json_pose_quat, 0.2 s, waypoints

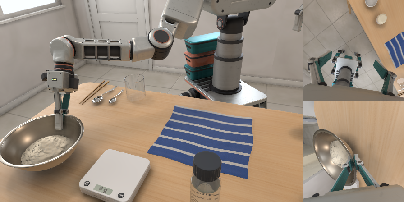R 359 -942 68, 46 -29 -84, -70 46 -54, 8. L 495 -20 284, 0 0 -100, 0 -100 0, 144. Camera 1090 -860 534, -81 28 -52, 37 93 -7
{"right": {"position": [0.359, -0.942, 0.068], "rotation": [0.137, -0.454, 0.845, -0.248], "gripper": 0.008}, "left": {"position": [0.495, -0.020, 0.284], "rotation": [0.000, 1.000, 0.001, 0.000], "gripper": 0.144}}

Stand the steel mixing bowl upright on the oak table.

{"right": {"position": [0.356, -0.946, 0.047], "rotation": [0.135, -0.453, 0.845, -0.249], "gripper": 0.000}, "left": {"position": [0.495, -0.019, 0.284]}}
